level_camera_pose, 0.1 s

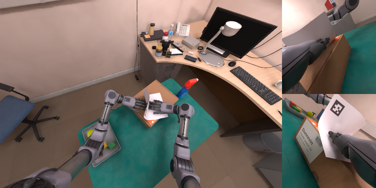R 145 741 243, -34 93 15, -90 -37 24, 29, tips 56 104 74, 30 143 97, 5 153 102, -20 144 97, -44 122 85. L -46 710 253, 36 93 -10, -92 37 15, 29, tips 56 -104 74, 30 -143 97, 5 -153 102, -20 -144 98, -44 -122 85. Base. Camera 797, 0 88 48, 100 0 0
R536685311466593515410463524029t500500500i500500500m500500500r500500500l500500500 L488678313536593490408537515029t500500500i500500500m500500500r500500500l500500500 B500500500

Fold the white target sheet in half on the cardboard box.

R536686311467593514410464524026i499497504m500497502r500501499 L493677314536593490409538515029i500500501
